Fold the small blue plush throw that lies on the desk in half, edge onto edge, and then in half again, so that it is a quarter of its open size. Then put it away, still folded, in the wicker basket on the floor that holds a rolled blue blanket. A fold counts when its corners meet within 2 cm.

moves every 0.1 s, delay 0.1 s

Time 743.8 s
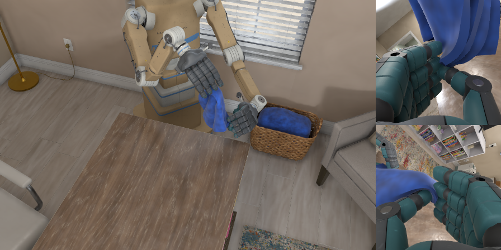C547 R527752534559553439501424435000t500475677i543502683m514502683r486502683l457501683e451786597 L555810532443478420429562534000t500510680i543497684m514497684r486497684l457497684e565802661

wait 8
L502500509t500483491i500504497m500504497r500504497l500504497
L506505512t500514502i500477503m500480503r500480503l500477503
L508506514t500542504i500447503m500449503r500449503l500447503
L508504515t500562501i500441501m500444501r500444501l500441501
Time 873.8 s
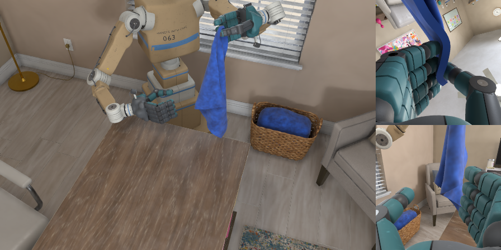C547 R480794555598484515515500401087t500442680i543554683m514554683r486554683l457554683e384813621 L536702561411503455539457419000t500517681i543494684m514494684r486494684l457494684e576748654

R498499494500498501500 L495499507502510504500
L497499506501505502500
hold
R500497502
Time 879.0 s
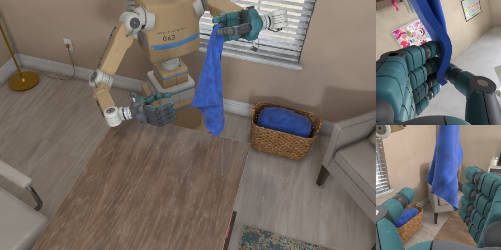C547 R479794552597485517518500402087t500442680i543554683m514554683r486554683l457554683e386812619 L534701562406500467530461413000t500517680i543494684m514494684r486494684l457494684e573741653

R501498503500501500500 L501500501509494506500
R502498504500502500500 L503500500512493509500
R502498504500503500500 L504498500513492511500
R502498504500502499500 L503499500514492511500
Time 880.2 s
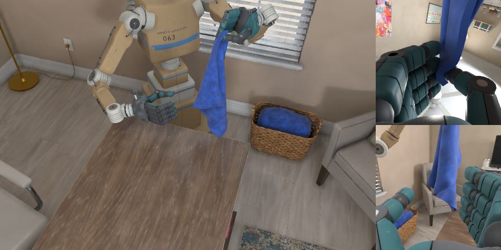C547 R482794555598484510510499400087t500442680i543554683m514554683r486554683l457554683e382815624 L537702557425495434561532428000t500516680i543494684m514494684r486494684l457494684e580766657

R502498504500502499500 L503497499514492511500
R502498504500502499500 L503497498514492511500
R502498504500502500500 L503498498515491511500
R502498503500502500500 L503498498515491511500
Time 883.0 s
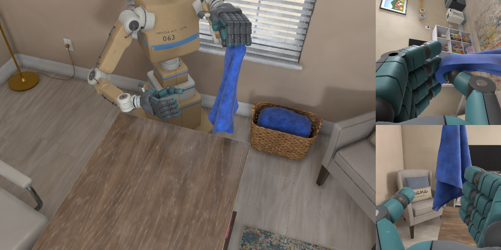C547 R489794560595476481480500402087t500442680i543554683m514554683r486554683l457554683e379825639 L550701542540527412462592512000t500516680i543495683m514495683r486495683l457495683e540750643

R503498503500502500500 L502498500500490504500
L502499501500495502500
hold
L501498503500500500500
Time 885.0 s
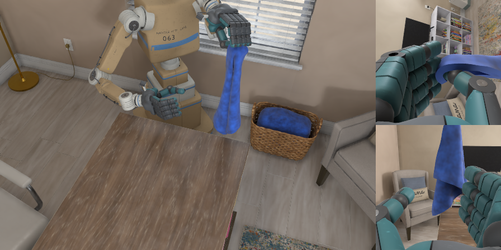C547 R490794560595475479478500402087t500442680i543554683m514554683r486554683l457554683e379826640 L550701541549530418456590507000t500516680i543495683m514495683r486495683l457495683e537745643

hold
hold
hold
hold
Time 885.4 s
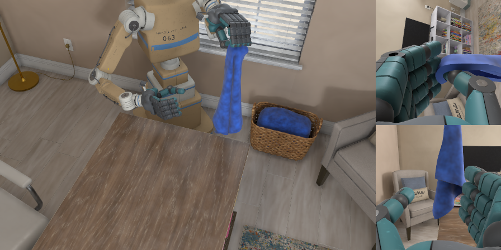C547 R490794560595475479478500402087t500442680i543554683m514554683r486554683l457554683e379826640 L550701541549530418456590507000t500516680i543495683m514495683r486495683l457495683e537745643

hold
hold
hold
hold
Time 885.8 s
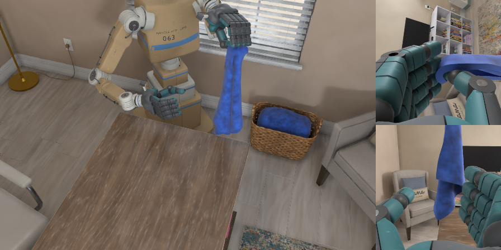C547 R490794560595475479478500402087t500442680i543554683m514554683r486554683l457554683e379826640 L550701541549530418456590507000t500516680i543495683m514495683r486495683l457495683e537745643

hold
hold
hold
hold
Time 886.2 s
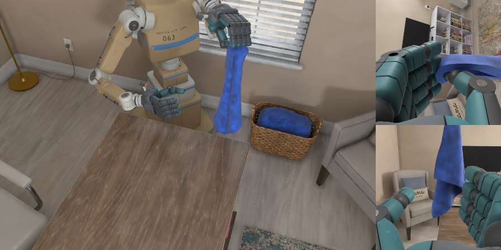C547 R490794560595475479478500402087t500442680i543554683m514554683r486554683l457554683e379826640 L550701541549530418456590507000t500516680i543495683m514495683r486495683l457495683e537745643

hold
hold
hold
hold
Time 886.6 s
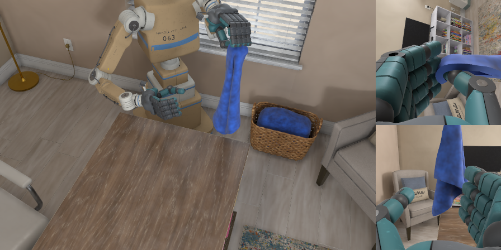C547 R490794560595475479478500402087t500442680i543554683m514554683r486554683l457554683e379826640 L550701541549530418456590507000t500516680i543495683m514495683r486495683l457495683e537745643

hold
hold
hold
hold
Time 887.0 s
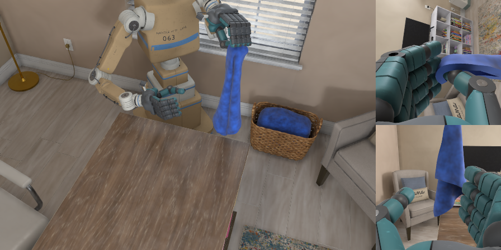C547 R490794560595475479478500402087t500442680i543554683m514554683r486554683l457554683e379826640 L550701541549530418456590507000t500516680i543495683m514495683r486495683l457495683e537745643

hold
hold
hold
hold
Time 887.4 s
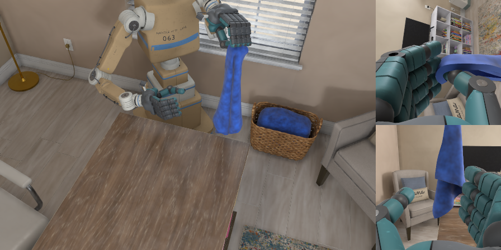C547 R490794560595475479478500402087t500442680i543554683m514554683r486554683l457554683e379826640 L550701541549530418456590507000t500516680i543495683m514495683r486495683l457495683e537745643

hold
hold
hold
hold
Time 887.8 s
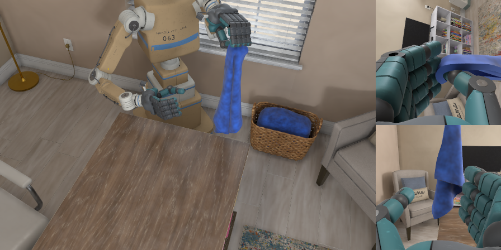C547 R490794560595475479478500402087t500442680i543554683m514554683r486554683l457554683e379826640 L550701541549530418456590507000t500516680i543495683m514495683r486495683l457495683e537745643

hold
hold
hold
hold
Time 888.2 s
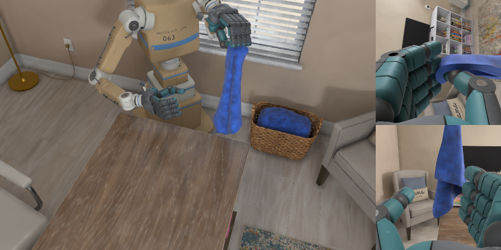C547 R490794560595475479478500402087t500442680i543554683m514554683r486554683l457554683e379826640 L550701541549530418456590507000t500516680i543495683m514495683r486495683l457495683e537745643

hold
hold
hold
hold
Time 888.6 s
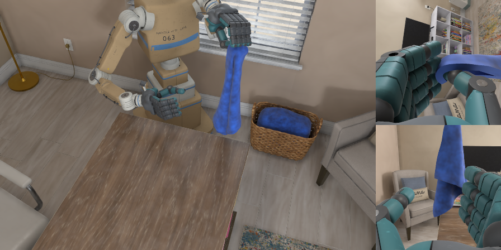C547 R490794560595475479478500402087t500442680i543554683m514554683r486554683l457554683e379826640 L550701541549530418456590507000t500516680i543495683m514495683r486495683l457495683e537745643

hold
hold
hold
hold
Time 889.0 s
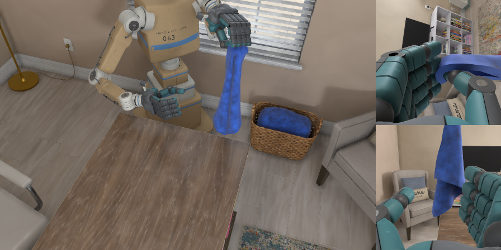C547 R490794560595475479478500402087t500442680i543554683m514554683r486554683l457554683e379826640 L550701541549530418456590507000t500516680i543495683m514495683r486495683l457495683e537745643

hold
hold
hold
hold
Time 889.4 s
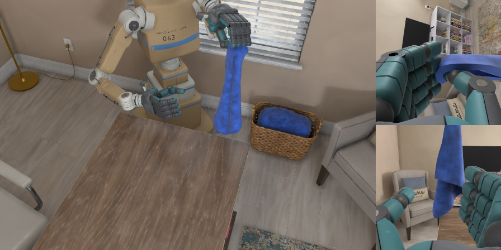C547 R490794560595475479478500402087t500442680i543554683m514554683r486554683l457554683e379826640 L550701541549530418456590507000t500516680i543495683m514495683r486495683l457495683e537745643

hold
hold
hold
hold
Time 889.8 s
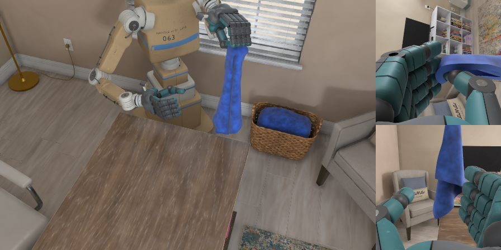C547 R490794560595475479478500402087t500442680i543554683m514554683r486554683l457554683e379826640 L550701541549530418456590507000t500516680i543495683m514495683r486495683l457495683e537745643

hold
hold
hold
hold
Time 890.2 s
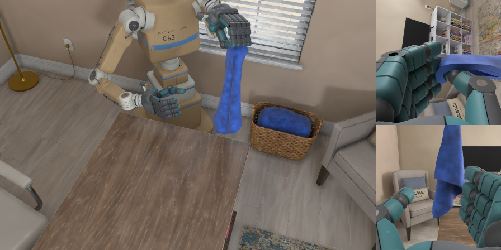C547 R490794560595475479478500402087t500442680i543554683m514554683r486554683l457554683e379826640 L550701541549530418456590507000t500516680i543495683m514495683r486495683l457495683e537745643

hold
hold
hold
hold
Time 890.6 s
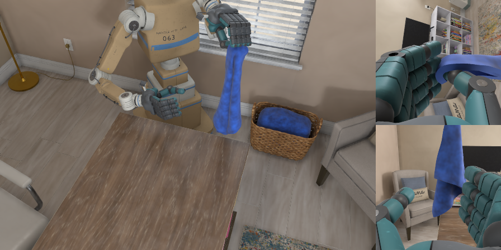C547 R490794560595475479478500402087t500442680i543554683m514554683r486554683l457554683e379826640 L550701541549530418456590507000t500516680i543495683m514495683r486495683l457495683e537745643

hold
hold
hold
hold
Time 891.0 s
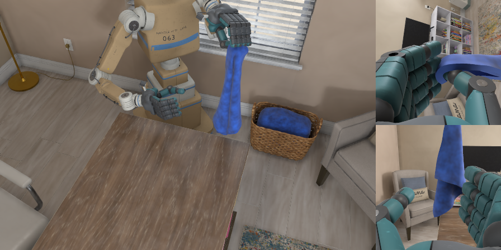C547 R490794560595475479478500402087t500442680i543554683m514554683r486554683l457554683e379826640 L550701541549530418456590507000t500516680i543495683m514495683r486495683l457495683e537745643

hold
hold
hold
hold
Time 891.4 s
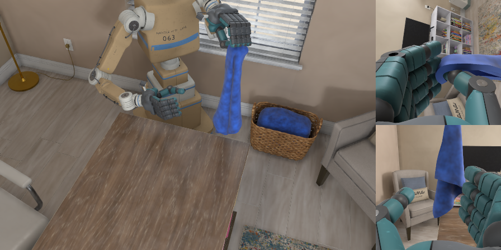C547 R490794560595475479478500402087t500442680i543554683m514554683r486554683l457554683e379826640 L550701541549530418456590507000t500516680i543495683m514495683r486495683l457495683e537745643

hold
hold
hold
hold
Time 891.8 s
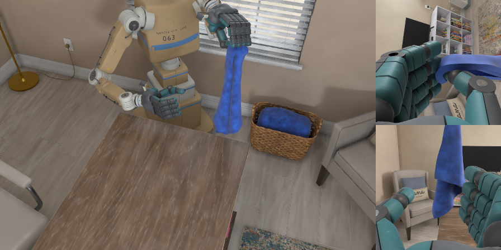C547 R490794560595475479478500402087t500442680i543554683m514554683r486554683l457554683e379826640 L550701541549530418456590507000t500516680i543495683m514495683r486495683l457495683e537745643

hold
hold
hold
hold
hold
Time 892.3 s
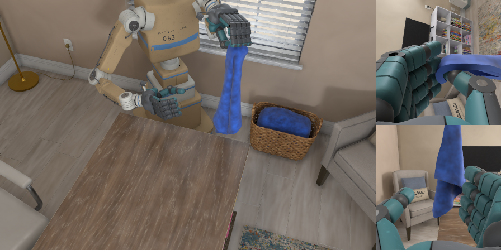C547 R490794560595475479478500402087t500442680i543554683m514554683r486554683l457554683e379826640 L550701541549530418456590507000t500516680i543495683m514495683r486495683l457495683e537745643

hold
hold
hold
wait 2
R505499502496504500500
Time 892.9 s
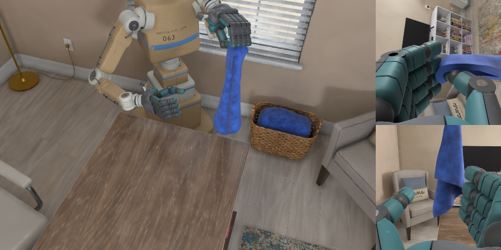C547 R490794560595475479478500402087t500442680i543554683m514554683r486554683l457554683e379826640 L550701541549530418456590507000t500516680i543495683m514495683r486495683l457495683e537745643

R511501502492507499500
R514502502491508499500
R514502502490508500500
R514501502490508500500
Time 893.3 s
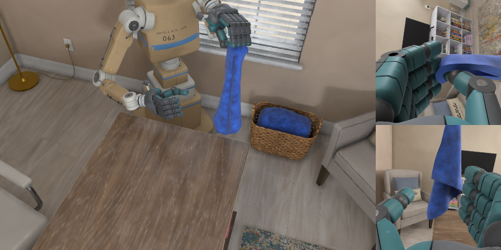C547 R494795560592472472468489406087t500442680i543554683m514554683r486554683l457554683e387833644 L550701541549531418456590507000t500516680i543495683m514495683r486495683l457495683e537745643

R514502502490508500500
R513502502490509500500
R513502502491509499500
R514502502491508499500
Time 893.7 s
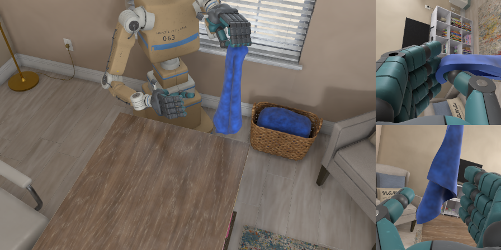C547 R500797560588467465456475414087t500442680i543554683m514554683r486554683l457554683e397840650 L550701541549531418456590507000t500516680i543495683m514495683r486495683l457495683e537745643

R514502502491508500500
R514502501490508500500
R514502501490508500500
R514501502491508500500
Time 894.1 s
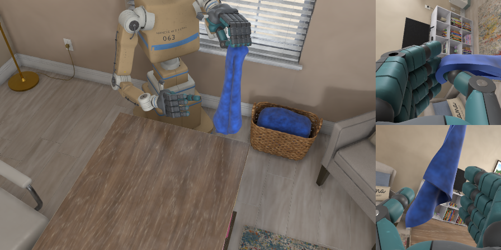C547 R506799560583460460446463425087t500442680i543554683m514554683r486554683l457554683e409845655 L550701541549530418456590507000t500516680i543495683m514495683r486495683l457495683e537745643

R514501502491508499500
R513502502490508499500
R513502501490508500500
R514502501491508500500
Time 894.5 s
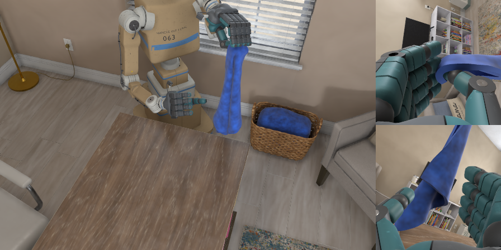C547 R511800560577454456436454438087t500442680i543554683m514554683r486554683l457554683e420847659 L550701541549531418456590507000t500516680i543495683m514495683r486495683l457495683e537745643

R514502502491508500500
R514502502490508500500
R514501501490508499500
R513501501491508499500
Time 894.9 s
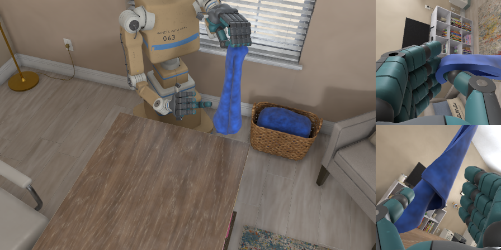C547 R517802560571447454430446454087t500442680i543554683m514554683r486554683l457554683e430848661 L550701541549530418456590507000t500516680i543495683m514495683r486495683l457495683e537745643

R511501501492507500500
R507500502495504500500
hold
hold
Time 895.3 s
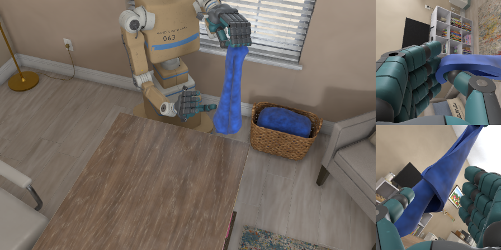C547 R521803560566442453426443466087t500442680i543554683m514554683r486554683l457554683e435847661 L550701541549531418456590507000t500516680i543495683m514495683r486495683l457495683e536745643

hold
R502493497 L502494502
R504489493 L504490501
R505487491 L505488501
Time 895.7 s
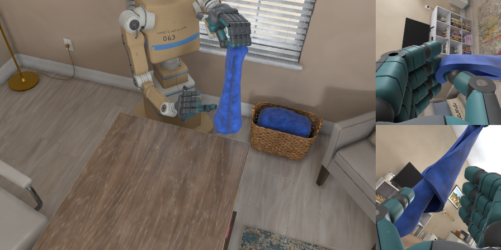C547 R522801558567442454426443466087t500442680i543554683m514554683r486554683l457554683e435847659 L550700541549530418456590507000t500516680i543495683m514495683r486495683l457495683e537743643

R505487491 L504489502
R505486492 L504489502
R505487493 L504488502
R506487492 L504488502
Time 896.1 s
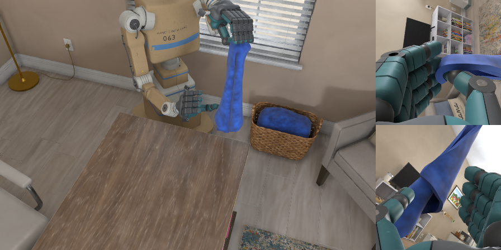C547 R524796554567442454426442465087t500442680i543554683m514554683r486554683l457554683e436845654 L552696540549531418456590507000t500516680i543495683m514495683r486495683l457495683e538738644

R506487491 L504489502
R506488491 L504489501
R505489491 L504489501
R506489491 L504489502
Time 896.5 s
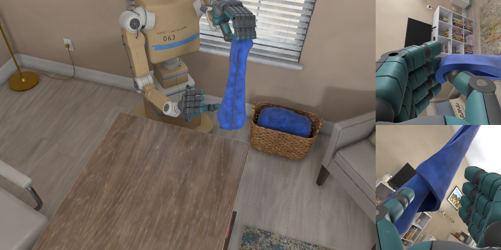C547 R526792549567442454426442465087t500442680i543554683m514554683r486554683l457554683e438843648 L554692540549531418456590507000t500516680i543495683m514495683r486495683l457495683e538733645

R506489491 L504489503
R507490491
R506489491
R506490490 L500499502
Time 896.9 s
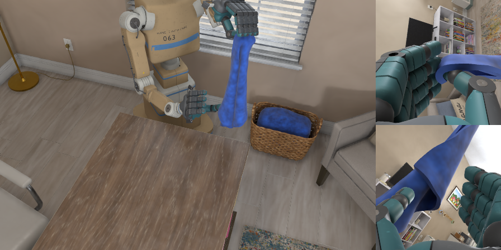C547 R529788544567442454426443465087t500442680i543554683m514554683r486554683l457554683e439840642 L555688540549531418456590507000t500516680i543495683m514495683r486495683l457495683e538730646

R507491489
R508492489
R508493490
R508495490
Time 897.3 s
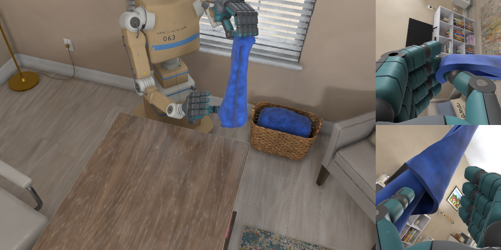C547 R532785539567442454426442465087t500442680i543554683m514554683r486554683l457554683e442836636 L555688539549530418456590507000t500516680i543495683m514495683r486495683l457495683e538730646

R507495490
R504496495
hold
R500498502
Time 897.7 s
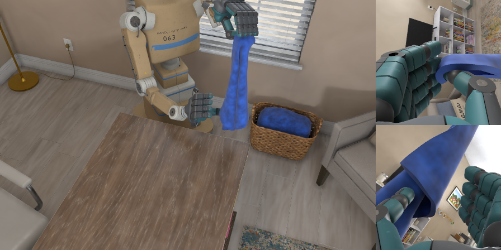C547 R534784535567442454426442465087t500442680i543554683m514554683r486554683l457554683e443834633 L555689539549530418456590507000t500516680i543495683m514495683r486495683l457495683e538730646

hold
hold
hold
hold
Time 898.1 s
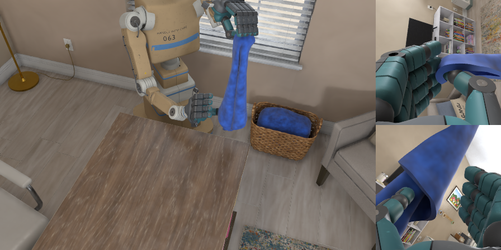C547 R534784535567442453426442465087t500442680i543554683m514554683r486554683l457554683e443834633 L555689539549530418456590507000t500516680i543495683m514495683r486495683l457495683e538730646

hold
hold
hold
hold
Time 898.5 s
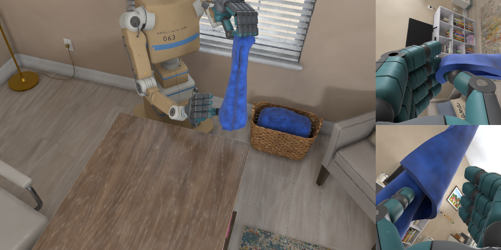C547 R534784535567442453426442465087t500442680i543554683m514554683r486554683l457554683e443834633 L555689539549530418456590507000t500516680i543495683m514495683r486495683l457495683e538730646

hold
hold
hold
hold
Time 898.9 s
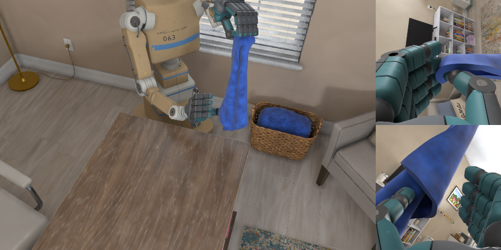C547 R534784535567442453426442465087t500442680i543554683m514554683r486554683l457554683e443834633 L555689539549530418456590507000t500516680i543495683m514495683r486495683l457495683e538730646

hold
hold
hold
hold
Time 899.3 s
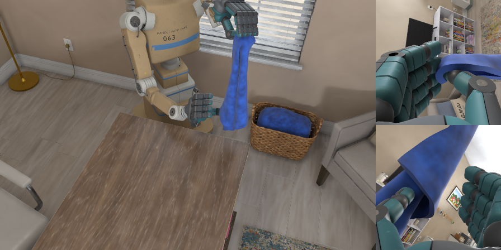C547 R534784535567442453426442465087t500442680i543554683m514554683r486554683l457554683e443834633 L555689539549530418456590507000t500516680i543495683m514495683r486495683l457495683e538730646

hold
hold
hold
hold
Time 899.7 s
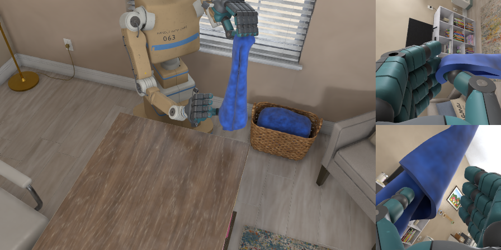C547 R534784535567442453426442465087t500442680i543554683m514554683r486554683l457554683e443834633 L555689539549530418456590507000t500516680i543495683m514495683r486495683l457495683e538730646

hold
hold
hold
hold
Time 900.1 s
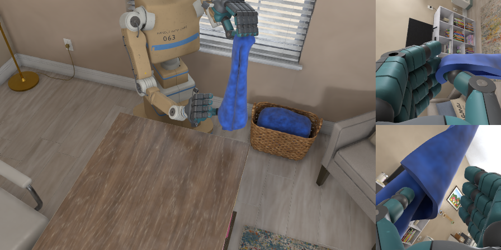C547 R534784535567442453426442465087t500442680i543554683m514554683r486554683l457554683e443834633 L555689539549530418456590507000t500516680i543495683m514495683r486495683l457495683e538730646

hold
hold
hold
hold
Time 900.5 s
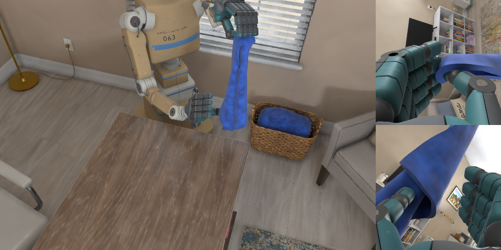C547 R534784535567442453426442465087t500442680i543554683m514554683r486554683l457554683e443834633 L555689539549530418456590507000t500516680i543495683m514495683r486495683l457495683e538730646

hold
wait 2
R501494502
R501489502
R501487503
